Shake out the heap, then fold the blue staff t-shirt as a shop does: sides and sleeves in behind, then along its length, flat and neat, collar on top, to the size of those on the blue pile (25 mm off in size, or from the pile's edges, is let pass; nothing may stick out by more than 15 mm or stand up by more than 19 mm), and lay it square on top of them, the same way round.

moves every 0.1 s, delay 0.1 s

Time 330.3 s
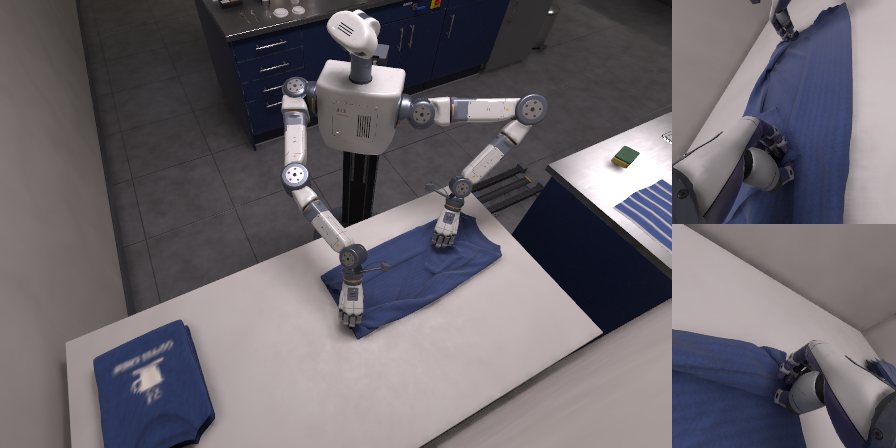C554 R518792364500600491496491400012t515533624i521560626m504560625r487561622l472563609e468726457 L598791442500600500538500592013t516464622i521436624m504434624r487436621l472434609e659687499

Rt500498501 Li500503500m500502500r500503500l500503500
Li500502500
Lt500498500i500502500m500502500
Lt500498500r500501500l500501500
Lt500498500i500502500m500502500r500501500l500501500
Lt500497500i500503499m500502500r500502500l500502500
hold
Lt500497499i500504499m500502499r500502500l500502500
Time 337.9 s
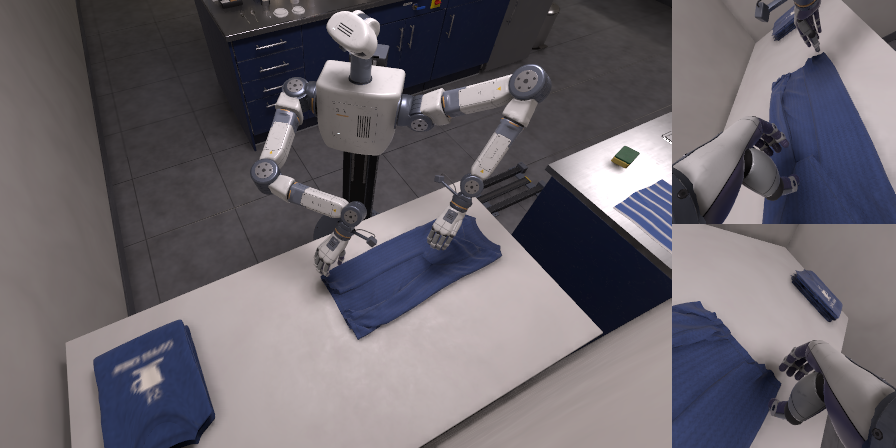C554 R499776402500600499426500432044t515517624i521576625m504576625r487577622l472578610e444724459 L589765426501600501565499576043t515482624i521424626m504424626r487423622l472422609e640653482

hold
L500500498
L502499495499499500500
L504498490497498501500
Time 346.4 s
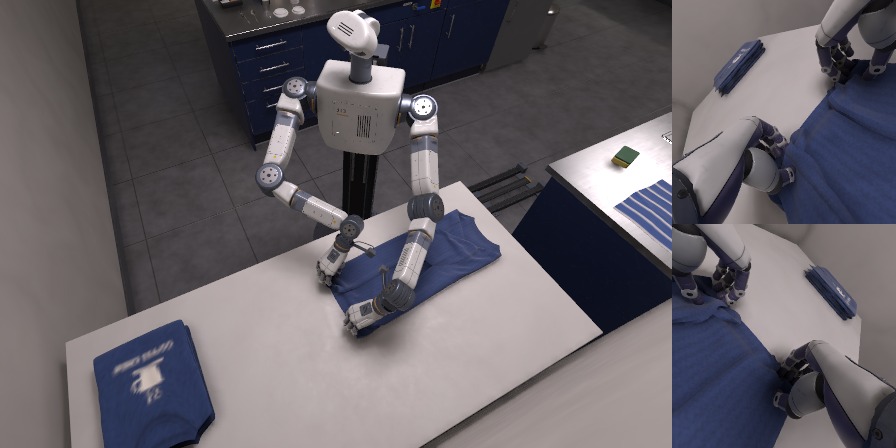C554 R499793400500600500431500428021t516531623i521566624m504568625r488564622l472566610e446731461 L520792361499600500599501517020t515469623i521435625m504433625r487436622l472434609e576739436

Rt500509498i500496499m500498499r500498500l500498500 Li500499501
Rt501511497i500495499m500497499 Lt499504501
R500505500 Lt499500501i500501500m500503500r500502500l500502500
Rt501508498i500495499m500497500r500499500l500499500 Lt500495499i500503499m500501500r500506500l500506500
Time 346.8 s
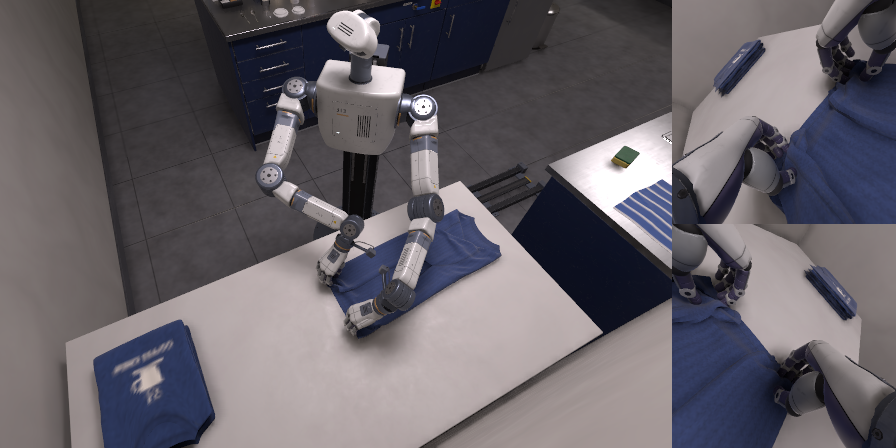C554 R499793400500600500431500428014t516536622i521564624m504566624r488564622l472566609e446731461 L520792361499600500599501517023t515472624i521435626m504434625r487434622l472432609e576739436

Rt500507498r500498500l500499500 Lt501488497i499506498m500503499r500506500l500506500
Ri500496499m500498500l500498500 Lt501486496i499507498m500503499r500505500l500505500
R500505500i500496499m500498500r500498500 L501505500t501489497i500506499
Rt500505499l500498500 Lt500492498i500505499m500502500
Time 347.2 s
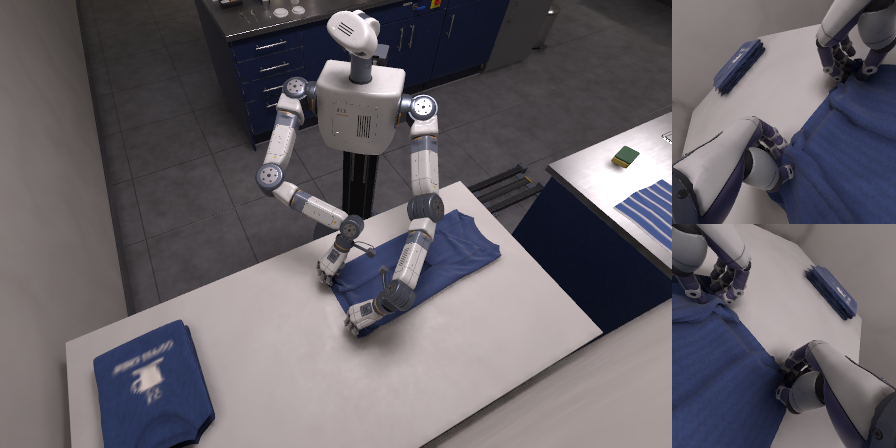C554 R499793400500600500431500428006t516542621i521562624m504563624r488562622l472564610e446731461 L520793361499600500599501517009t516462622i521440624m504437624r487440622l472438609e576739436

Ri499496499m500498500 Lt500494498i500505499m500502500r500501500
Rr500499500 Lt500494498i500505499m500503500r500501500l500501500
Rt500505498i500495499m500498500r500498500l500499500 Lt501494498i500505499r500502500l500502500
R500505500 L501505499
Rl500499500 Lt501493498i500505499m500502500r500502500
Ll500501500
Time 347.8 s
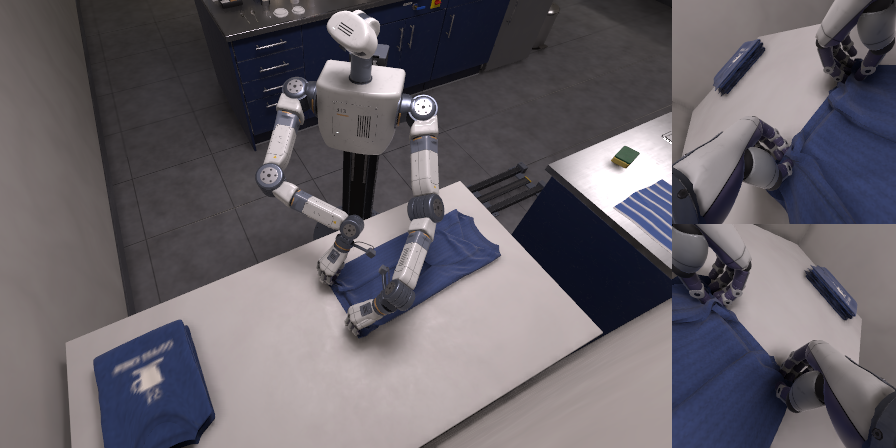C554 R499793400500600500431500428003t516543621i521560624m504561624r488559622l472562610e446731461 L520793361499600500599501517004t516460622i521442624m504439624r487443622l472441609e576739436

Li499506499m500502500l500501500
Lt501492497i499506498m500503499r500501500l500502500
Rm500498500 Li499507498
Lr500501500
Rl500499500
Rt501505498r500499500 Lr500501500
Lt501491497
Lm500502500
R500504500 L502504500
R500500501501499500500 L502500499i500507498l500501500
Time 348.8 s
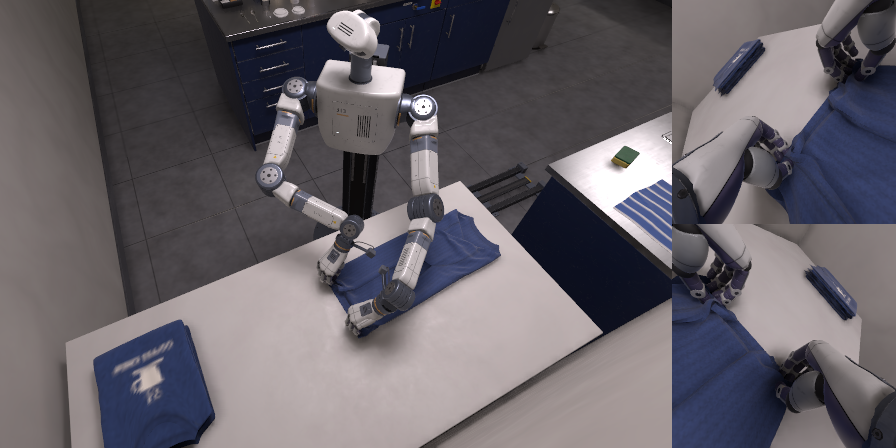C554 R499793400500600500431500428003t516543621i521560624m504560624r488558622l472560610e446731461 L520793361499600500599501517002t516460622i521443625m504441624r487446622l472443609e576739436

R500495501i499495499 L503496499m500503499r500501500
R500489501t500506498 L503490499t501491497
R500485501 L502486499
R501484501 L502483499t501490497i500507497l500501500
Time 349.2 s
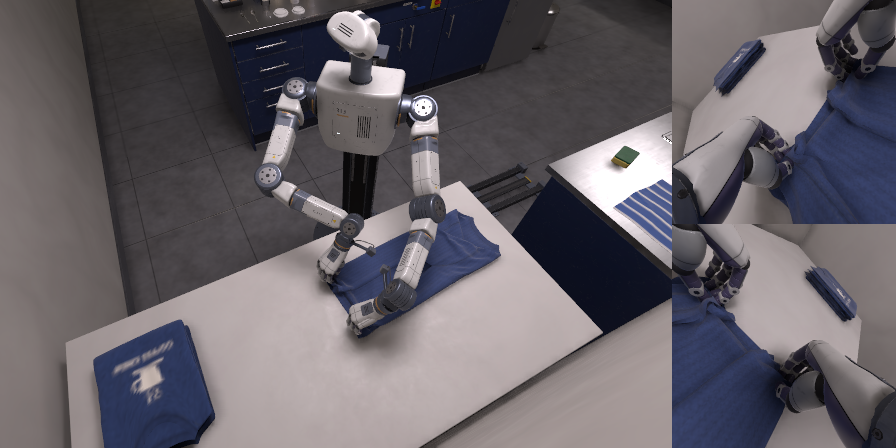C554 R499791401500600501431500427002t516543621i521559624m504560624r488558622l472560610e445730461 L521791361500600500599500517002t516459622i521443625m504442624r487446622l472444609e577739436

R501485501i500495499m500498500l500499500 L502485500500500499500m500503499r500501500
R500487501 L502488499
R500491501r500499500 L501492500
Rt501507498i500495498 L500495500i499508498
